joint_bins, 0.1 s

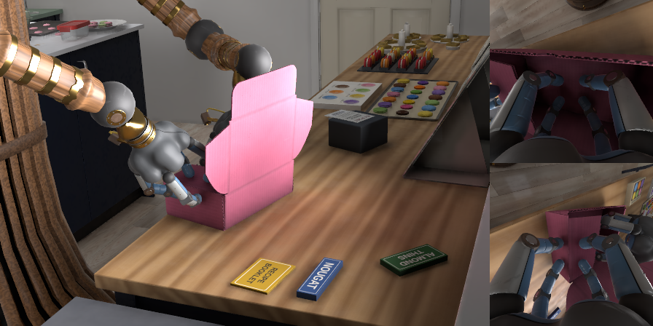R joints 59 86 -128 112 99 -19 6, 589 -156 886, 17 63 -76, 82 33 46, 51, tips 0 -35 179, 35 0 179, 0 36 179, -36 0 179. L joints 32 45 -83 91 60 -84 -7, 622 -28 829, -9 -32 -94, -51 83 -24, 49, tips 0 35 178, 34 0 178, 0 -35 179, -35 1 179. Torso joints 417. Base. Camera 1238 -1339 1411, -38 86 -34, 92 39 -5

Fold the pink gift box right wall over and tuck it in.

132 122 133 128 122 121 130 64 128 128 128 128 128 128 128 127 128 128 128 128 128 128 128 128 128 128 128 81 128 128 128 128 128 128 128 128 128 128 128 128 129 128 128 128
